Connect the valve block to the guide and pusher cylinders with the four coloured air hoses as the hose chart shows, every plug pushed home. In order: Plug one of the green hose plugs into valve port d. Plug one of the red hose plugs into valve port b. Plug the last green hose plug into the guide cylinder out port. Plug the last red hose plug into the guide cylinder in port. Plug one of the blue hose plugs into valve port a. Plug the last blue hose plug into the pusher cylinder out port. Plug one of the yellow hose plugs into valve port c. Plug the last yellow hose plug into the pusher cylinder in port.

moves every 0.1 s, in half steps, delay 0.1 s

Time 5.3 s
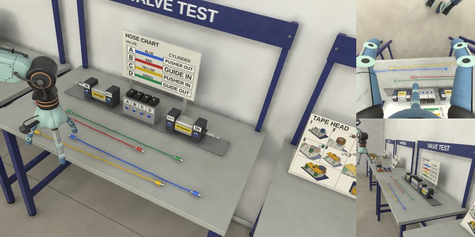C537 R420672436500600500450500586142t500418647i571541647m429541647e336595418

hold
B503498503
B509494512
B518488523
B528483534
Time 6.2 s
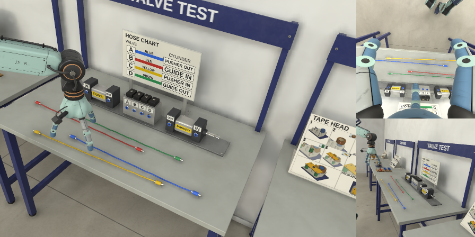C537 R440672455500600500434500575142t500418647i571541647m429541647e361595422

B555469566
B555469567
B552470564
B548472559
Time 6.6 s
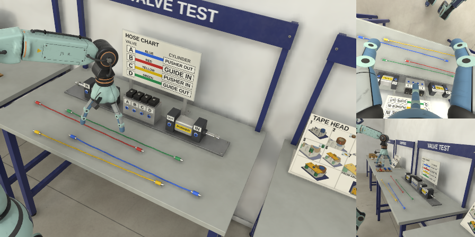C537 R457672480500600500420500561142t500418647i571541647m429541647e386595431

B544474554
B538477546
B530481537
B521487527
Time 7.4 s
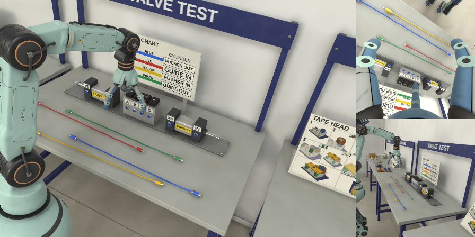C537 R467672503500600500411500546142t500418647i571541647m429541647e405595443

hold
hold
hold
hold
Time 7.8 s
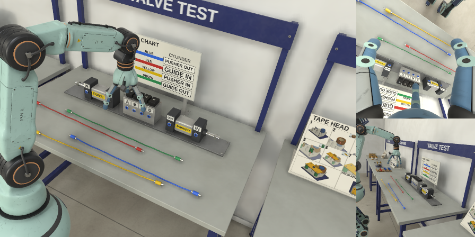C537 R467672502500600500411500546142t500418647i571541647m429541647e405595442

R504504501501506498500t500503500i497498500m503498500
R509510502501512498500t500512500i490494500m510494500
R513516502502518497500i490494500m510494500
R518520503505522496500t500510499i491495499m509495499
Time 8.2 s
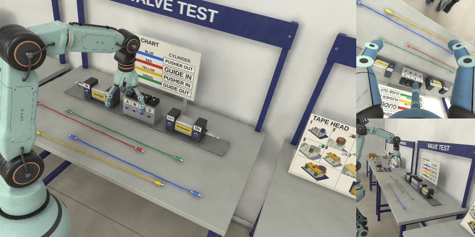C537 R469674503501600501416501554127t500428647i562536647m438536647e406595443

R522524504505526496500t500507499i491495499m509495499
R525526504504530495500t500505500i490495500m510495500
R525526504505532494500t500505500i489494500m511494500
R523526502506532495500t500506500i489494500m511494500
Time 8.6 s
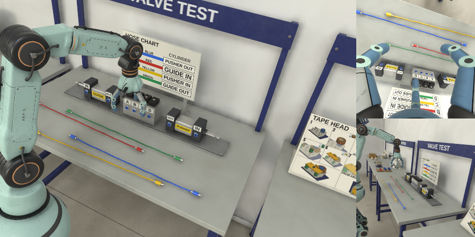C537 R474679504505600504429501571105t500436646i551530647m449530647e408596444

R522526501506532495500t500508500i490494500m510494500
R522526504506532495500t500509500i490494500m510494500
R522528504505532494500t500509500i491495500m509495500
R522528504505530494500t500509500i496497500m504497500
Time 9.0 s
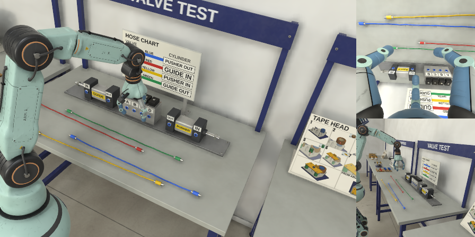C537 R479685505510599507449500586080t500446646i539523647m461523647e410597446

R522530504506530495500t500508500i497498500m503498500
R523530502506532495500t500502500i499499500
R525528504505532494500t500506500i489494498m511494498
R524526505505532494500i499500500m501500500
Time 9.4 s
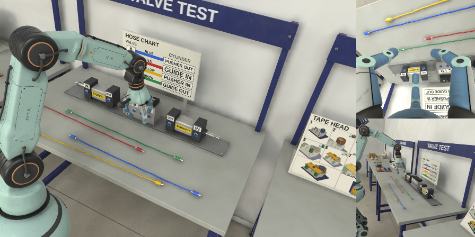C537 R484692506516598508470497596069t500453646i535520646m465520646e413598448

R522528507506530495500
R522528507506530495500t500503500
R522528504504532495500
R523528502504532495500i501500500m499500500
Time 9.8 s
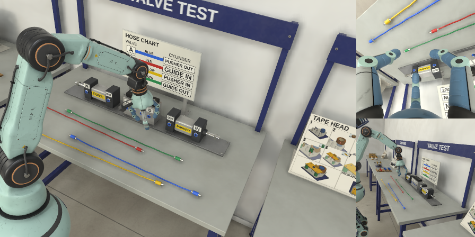C537 R490698507521598507494494600066t500458646i535521647m465521647e417599452

R523526502506530495500
R523526502506530495500
R523526502505532494500
R525526504505532494500
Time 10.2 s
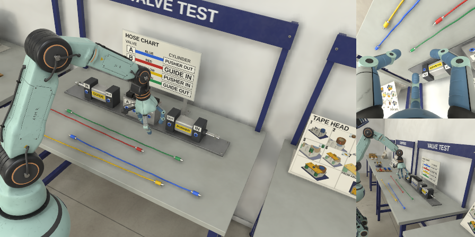C537 R495704507526596505518490598066t500459647i536520647m464520647e421602455

R525526506506530495500
R524526505506530495500
R524528505505532494500
R522528504505532494500
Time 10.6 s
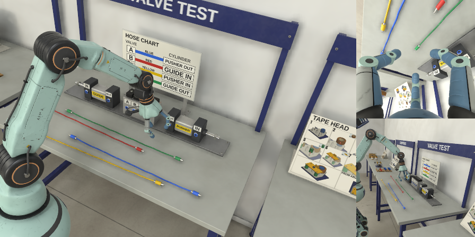C537 R500710509531595502540485590066t500459647i536520647m464520647e425605459

R522528507505532494500
R522526507506530495500
R524528505506530495500
R524528505505532494500
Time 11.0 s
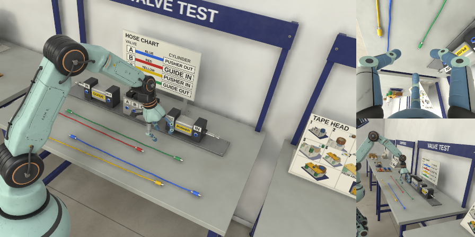C537 R506716510534594498560479578066t500459647i536520647m464520647e430609463

R524528505505532494500
R524528505505532496500
R525528504506530495500
R525528504505530494500
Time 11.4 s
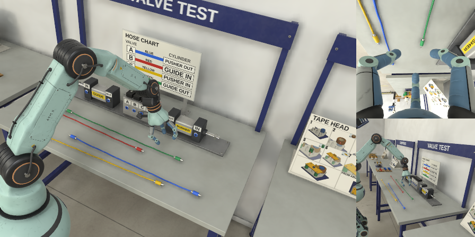C537 R510721511536593494574475562066t500459647i536520647m464520647e433613467

R524526505505532494500
R521528506506532495500
R522528504506530495500
R525526504505530494500
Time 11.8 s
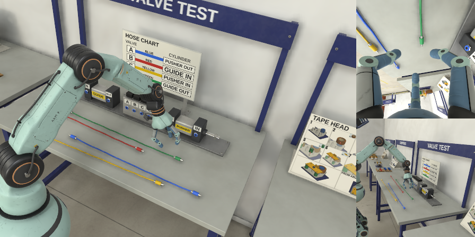C537 R516728512538592488587469539066t500459647i536520647m464520647e439620473

R524526505504532495500
R521524506505530496500
R519522504506526495500
R518518503504522495500
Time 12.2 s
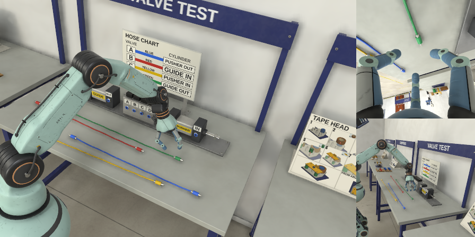C537 R521733513538591483592466520066t500459647i536520647m464520647e443625476

R513516502502516497500
R510512503502512497500
R507506500
hold
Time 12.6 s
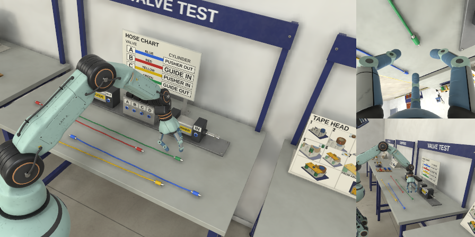C537 R524736513538591481593463508066t500459647i536520647m464520647e446630478

R500500500
hold
Rt500510500i498499500m509495500
Rt500508504m507496503
Rt500509504m507496503
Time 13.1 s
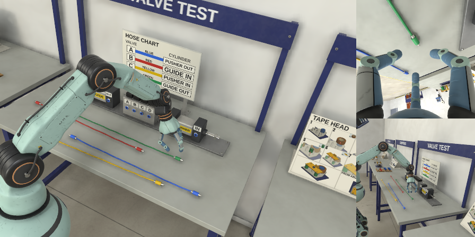C537 R524736513538590481592463508057t500465648i535520647m469518647e446630478

Rt500510503m507496502
Rt500515500m508496502
Rt500518498m509495501
Rt500517496m510494499
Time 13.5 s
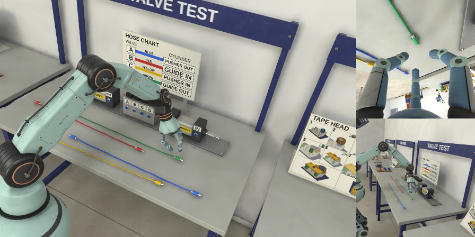C537 R524736513538590481592463508041t500481650i534520647m477513651e446630478

Rm512493497
Rm512493497
Rm510495497
Rt500501500
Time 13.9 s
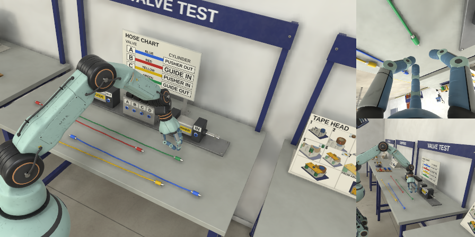C537 R524736513538590481592463508023t500491647i534520647m490506648e446630478

Rm503498499
hold
R500502500
R500514500499500502500
R503528500496500505500
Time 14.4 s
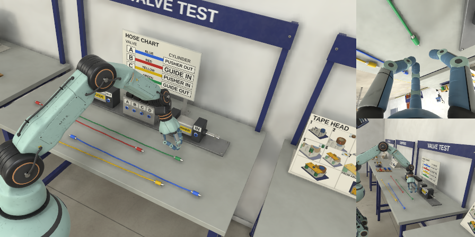C537 R524737513538591480593463508021t500492647i534520647m493505647e447630479

R504542498494498505500
R504548498494498505500
R501540498495498504500
R501528498498498503500
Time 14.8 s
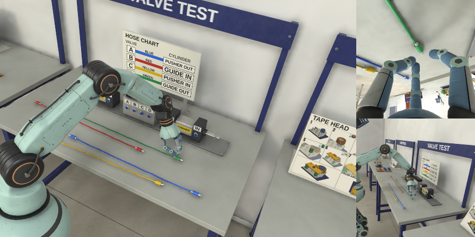C537 R524746513534591477594467511021t500492647i534520647m493504647e450637481

R500514500
hold
R500500500
hold
Rt500498500
hold
Rt500499500
hold
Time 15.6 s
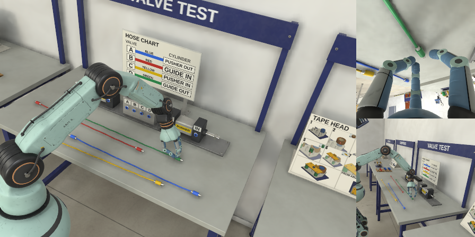C537 R524748512534591477594468512022t500490647i534520647m493504647e451638482

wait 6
R500504500
R502510501
R502516501
R502520501
R500520500
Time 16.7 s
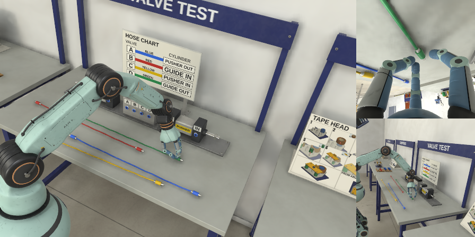C537 R524751513534591477594468512022t500490647i534520647m493504647e452640483

R500516500498500499500
R502512501
R502510501
hold
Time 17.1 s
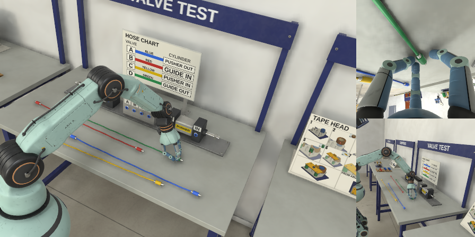C537 R525754513534591476594468512022t500491647i534520647m493504647e452642483

Rt500499500i501500500
Rt500498500
Rt500497501
Rt500497501i492495501
Ri493496503
R498502499499500502500t500497502
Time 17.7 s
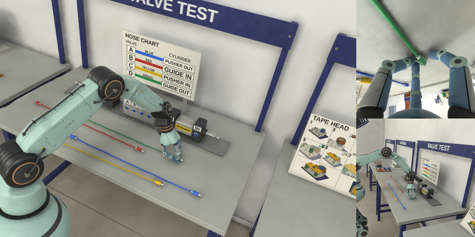C537 R525754513534591476594467512019t500490646i529518647m493504647e452642483

R498504499t500497502
hold
Rt500500501
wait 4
R500506497500500500500
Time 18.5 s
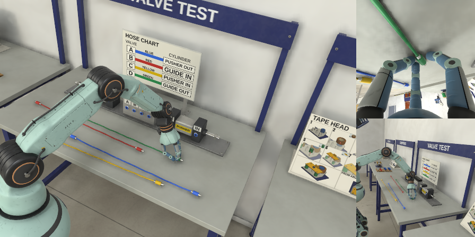C537 R525754513534591476594468512017t500490648i527518649m493504647e452642483

hold
R501506498503500500500
hold
R501504498503500500500t500499499
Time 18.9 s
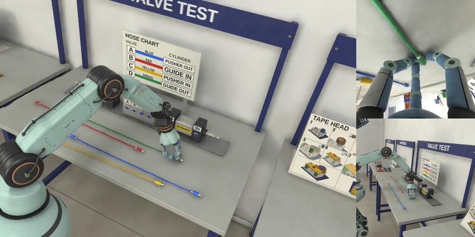C537 R525754513535591478594467512016t500491647i526517649m493504647e452641483

Ri499498501
R501504498t500498498
hold
Rt500500501
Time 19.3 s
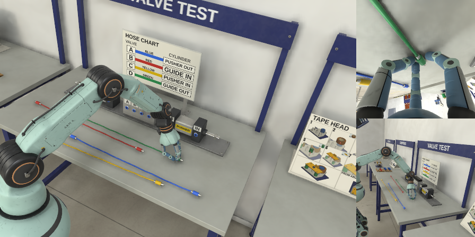C537 R525754513535591479594466511016t500489646i525516650m493504647e452641483

Rt500501501
Ri508502498
Ri509501498
Ri509500497
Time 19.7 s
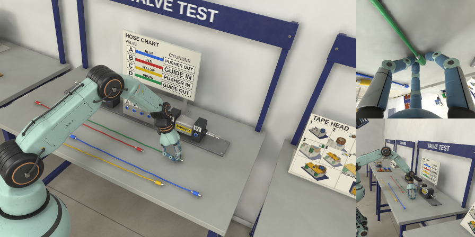C537 R525754513535591479594467511018t500490646i528517648m493504647e452641483

Rt500500501i509500497
Rt500499501i508500497
Rt500498502i502500498
Rt500497502i496500501
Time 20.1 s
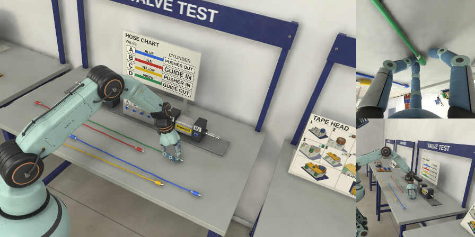C537 R525754513535591479594467511022t500491646i537517645m493504647e452641483

Rt500496502i493500502
hold
Rt500495501
Rt500494501i498500500
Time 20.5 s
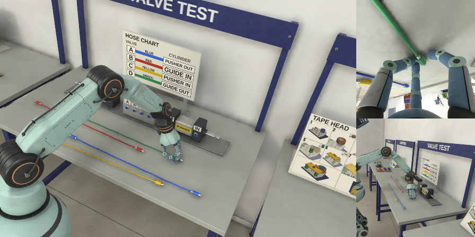C537 R525754513535591479594467511019t500490646i530517647m493504647e452641483

Rt500494501
Rt500494502
Rt500495502i492495500
Rt500499502i491495501
Ri491495501
Rt500500503i492495500
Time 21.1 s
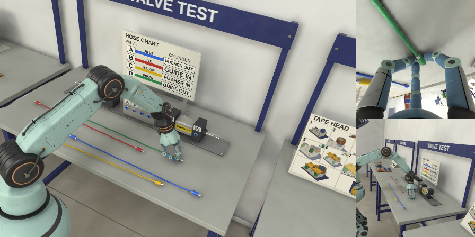C537 R525754513535591479594467511013t500490647i522513647m493504647e452641483

Ri494497499
Ri492495498
Rt500498501i489493496
Rt500497499i487491495
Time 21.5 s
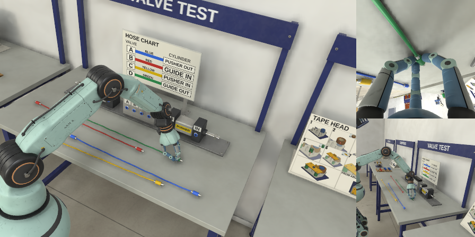C537 R525754513535591479594467511010t500491648i519511648m493504647e452641483

Rt500496498i486490493
Rt500496496i486489492m501501499
Rm503503499
Rt500501498m506504498
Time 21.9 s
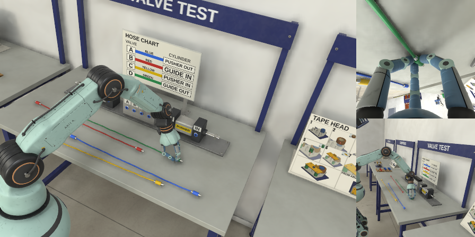C537 R525754513535591479594467511011t500486645i514508646m490502647e452641483

Rt500506501i492492495m509506498
Rt500509502i494493496m512507497
R498500499i496494497m514507496
R500498500
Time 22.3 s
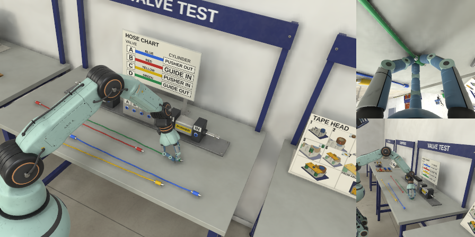C537 R525754513535591479594467511010t500490648i517510646m493508647e452641483

R500496500
R500492500t500498498i497500500m497492499
R498494499t500496497i494502500m493488500
R500496500t500493497i494505500
